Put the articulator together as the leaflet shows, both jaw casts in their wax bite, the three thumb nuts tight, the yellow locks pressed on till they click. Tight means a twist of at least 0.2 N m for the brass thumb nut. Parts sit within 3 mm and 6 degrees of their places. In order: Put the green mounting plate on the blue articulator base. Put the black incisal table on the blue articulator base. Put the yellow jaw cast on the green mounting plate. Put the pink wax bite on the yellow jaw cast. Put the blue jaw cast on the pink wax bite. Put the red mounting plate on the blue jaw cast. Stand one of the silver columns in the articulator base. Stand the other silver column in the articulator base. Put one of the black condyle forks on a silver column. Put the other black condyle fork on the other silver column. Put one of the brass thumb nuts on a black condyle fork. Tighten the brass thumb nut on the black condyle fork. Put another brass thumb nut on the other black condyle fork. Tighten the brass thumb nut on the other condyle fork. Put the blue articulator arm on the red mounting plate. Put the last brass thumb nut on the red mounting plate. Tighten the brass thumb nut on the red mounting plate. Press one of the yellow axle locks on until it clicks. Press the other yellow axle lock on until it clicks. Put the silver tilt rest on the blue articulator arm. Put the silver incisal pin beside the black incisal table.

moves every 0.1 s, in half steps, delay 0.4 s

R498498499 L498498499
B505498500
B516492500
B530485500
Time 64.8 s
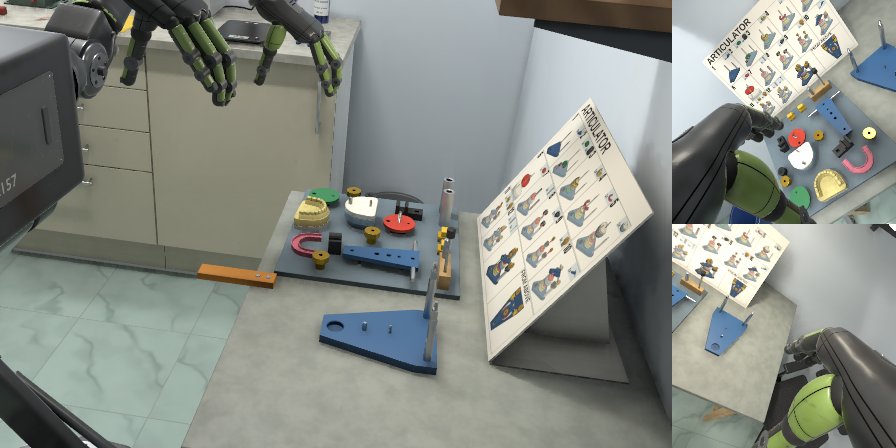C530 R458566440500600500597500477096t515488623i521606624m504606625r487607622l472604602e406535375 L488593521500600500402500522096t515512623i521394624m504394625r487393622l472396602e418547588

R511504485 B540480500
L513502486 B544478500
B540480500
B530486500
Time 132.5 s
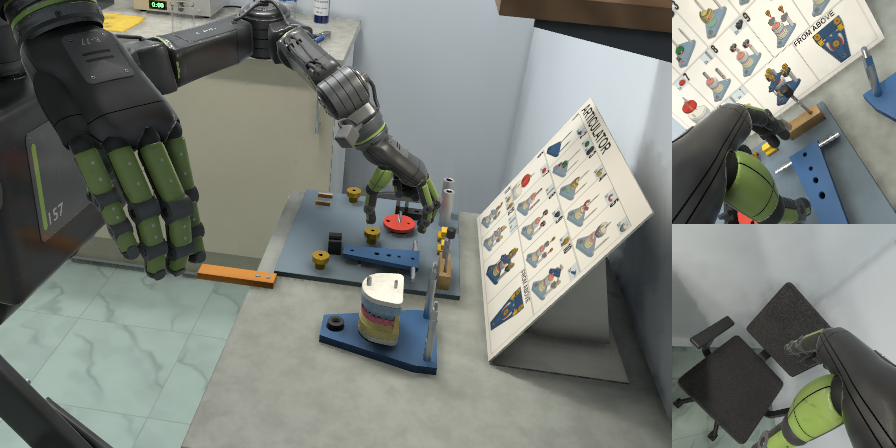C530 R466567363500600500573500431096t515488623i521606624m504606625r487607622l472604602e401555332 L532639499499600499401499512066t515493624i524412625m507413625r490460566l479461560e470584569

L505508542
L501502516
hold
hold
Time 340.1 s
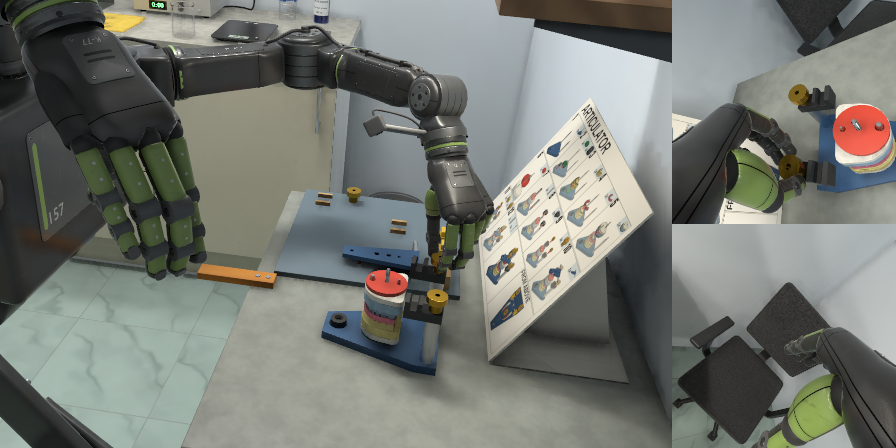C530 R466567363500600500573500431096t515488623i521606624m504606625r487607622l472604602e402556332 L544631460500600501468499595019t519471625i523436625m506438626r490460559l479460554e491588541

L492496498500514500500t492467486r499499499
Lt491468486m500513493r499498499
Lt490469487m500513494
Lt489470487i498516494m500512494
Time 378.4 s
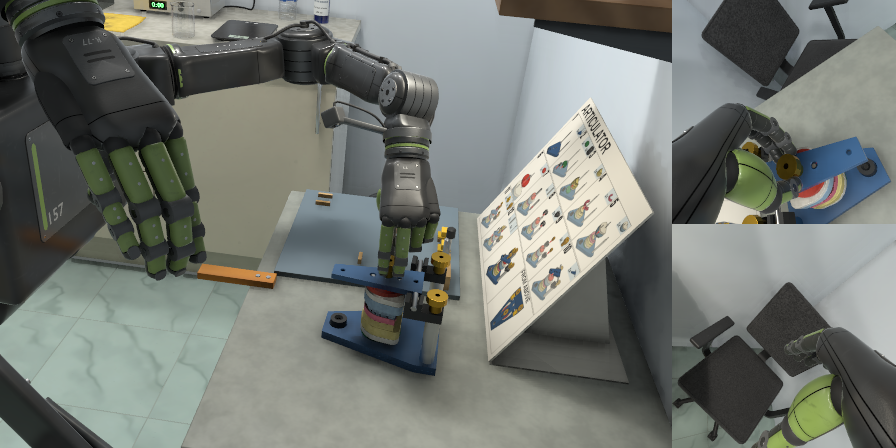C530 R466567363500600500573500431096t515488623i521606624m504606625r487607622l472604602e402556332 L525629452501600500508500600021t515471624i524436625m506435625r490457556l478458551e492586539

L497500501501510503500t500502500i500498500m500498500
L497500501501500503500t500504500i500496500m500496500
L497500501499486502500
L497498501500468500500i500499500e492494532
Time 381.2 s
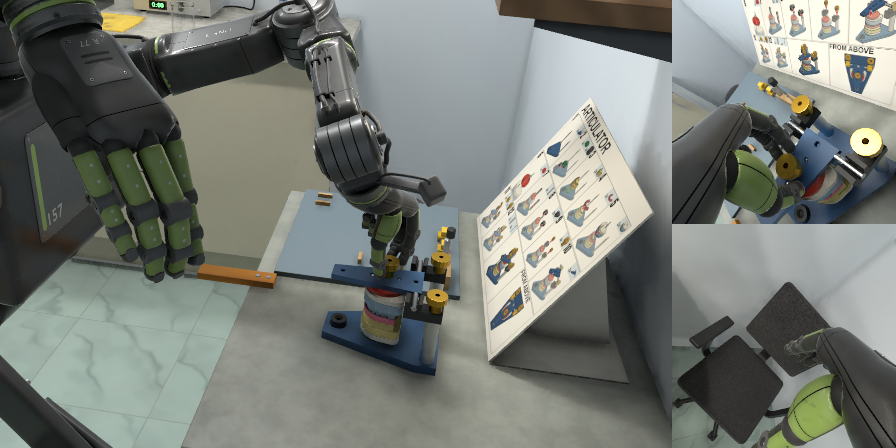C530 R466567362500600500573500431096t515488623i521606624m504606625r487607622l472604602e402556332 L525629451501600499449500414030t515476625i524431625m506431625r490460566l479461559e493565502

L497498501500500500500t501485495i499506498m500505497r500500497l501500497
Li499507498m500506498r500500497
L499498502500508500500r500500497l501499497
L498496504500524500500r500500497
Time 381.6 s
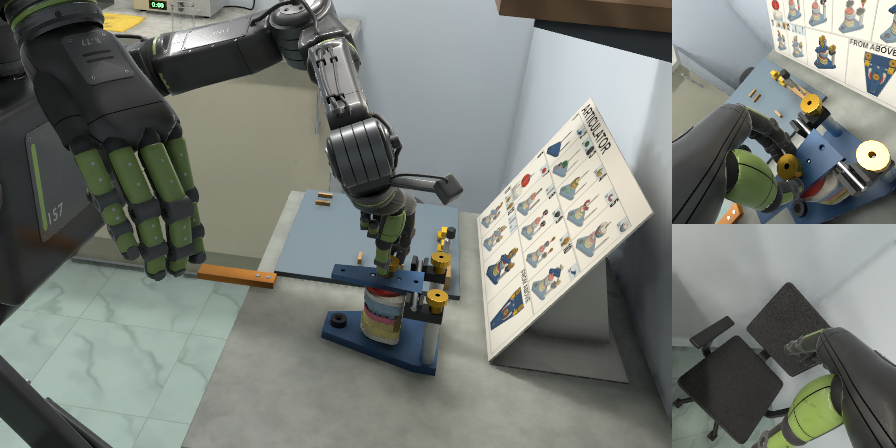C530 R466567363500600500573500431096t515488623i521606624m504606625r487607622l472604602e402555332 L525629451501600499458500409023t515473625i524434626m506435626r490460566l479461559e492565499

L500496504500548500500r500500497l500500498
L500496504500576500500r500500497l500500498e497482554
L500496504500592500500
L501498503500596500500r500499497l500499498
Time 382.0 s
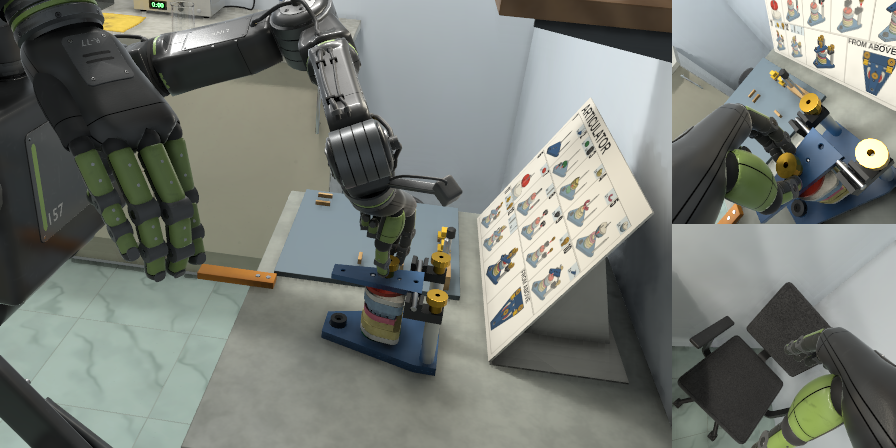C530 R466567363500600500573500431096t515488623i521606624m504606625r487607622l472604602e402555332 L525630451500600500456500410021t515470624i524434625m506435625r490460562l479461556e492565500

L501498503500598500500e492500587
L501498503498598499500
L501498503498598499500r499499499l500499499e486516591
L501498503500598500500
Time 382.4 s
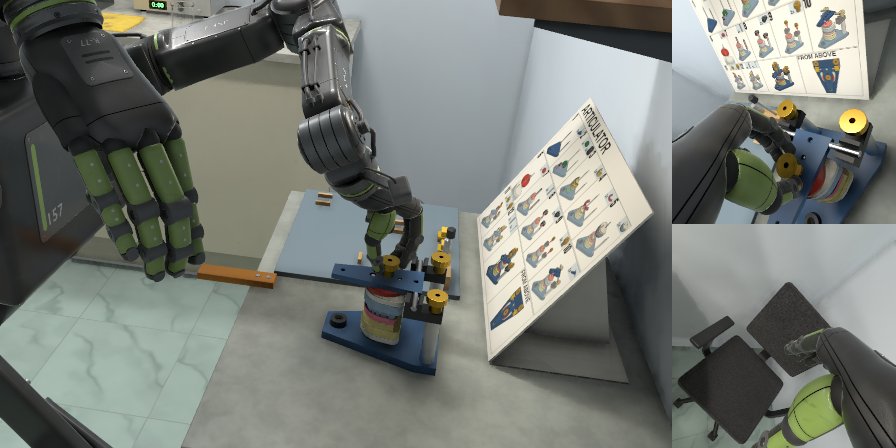C530 R466567363500600500573500431096t515488623i521606624m504606625r487607622l472604602e402555332 L525629451500600500417500445021t515471624i524434625m506435625r490460559l479460553e492562511

L501498503500592500500
L500498500498584499500r500498499e485518550
L500498500497578501500
L500496500499574502500
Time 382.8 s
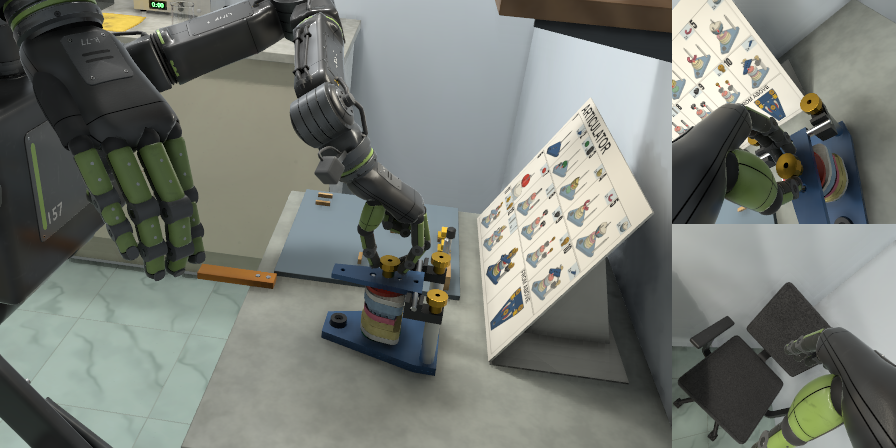C530 R466567363500600500573500431096t515488623i521606624m504606625r487607622l472604602e402555332 L525629451500600500401500516021t515471624i524435625m506435625r490459557l478459552e490563530

L500498500499572502500
L498498499498576499500e515566505
L498496499498580499500e522590491
L499498502500584500500e527588466
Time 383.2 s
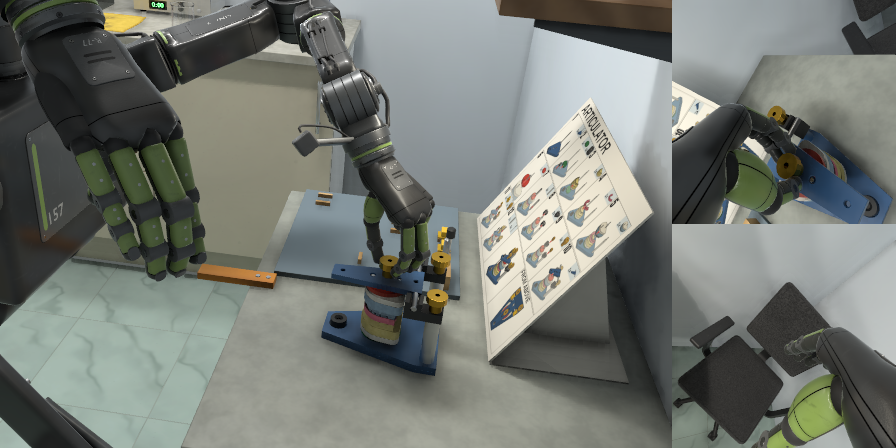C530 R466567363500600500573500431096t515488623i521606624m504606625r487607622l472604602e402556332 L525629451500600500432500574021t515471624i524435625m506436625r490457556l478458551e487568542

L497498501500592500500
L496498500500594500500
L496496500500578500500t499487497
L497496501500558500500t499490498i499506499
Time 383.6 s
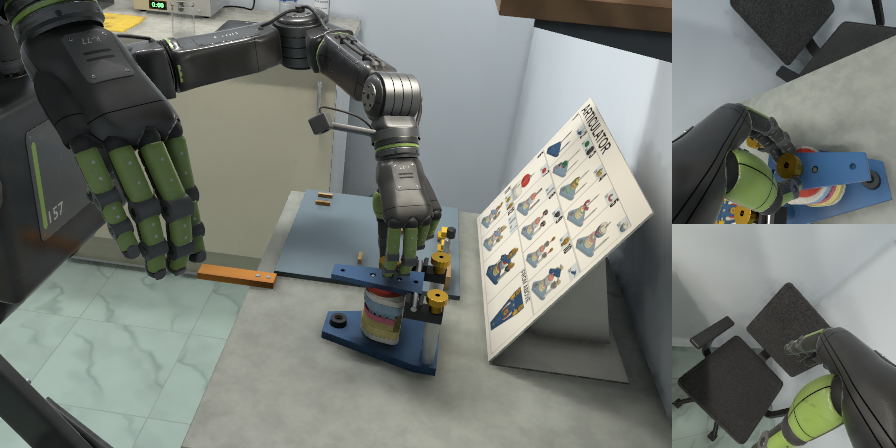C530 R466567363500600500573500431096t515488623i521606624m504606625r487607622l472604602e402555332 L525629451500600500483500598021t515471624i524435625m506436625r490457556l478458551e490582542

L497496501500536500500t500496499i500502499m500502499
L496496503501516498500t500501500i500499500m500499500
L496498503501502498500t500503500i500497500m500497500
L497498501500492500500i500497500m500497500
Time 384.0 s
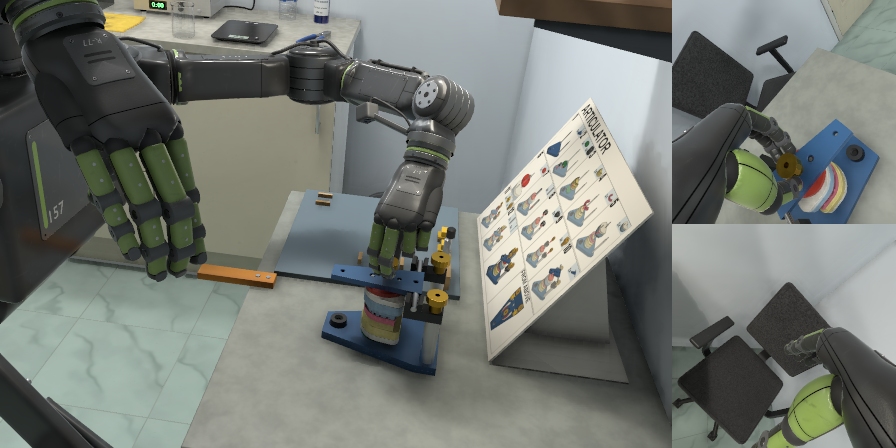C530 R466567363500600500573500431096t515488623i521606624m504606625r487607622l472604602e402555332 L525629451500600500546500589021t515471624i524434625m506435625r490457556l478458551e495591530

Re501500503 L499498502500478500500i500499500e494494522
L500498504500460500500
L498498504500436500500m500499500r500501501l500500501
L498500504500416500500i500499500r500502504e477482569
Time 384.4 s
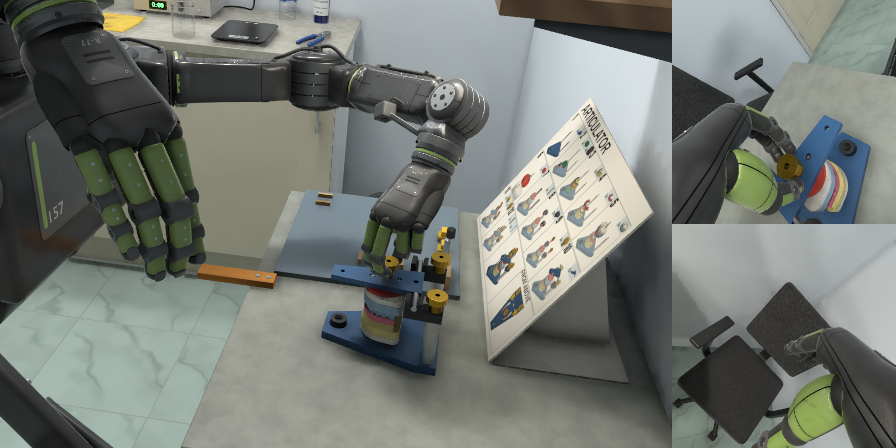C530 R466567363500600500573500431096t515488623i521606624m504606625r487607622l472604602e401555332 L525629451500600500560500580025t515474624i524433625m506434625r490457556l478458551e496591525

L498498504498410499500t500501500r500501503l501502505
L499496502498412499500r500501506l500501503
L499498502500416500500l501502504
L499498502500418500500r500500504l501502503
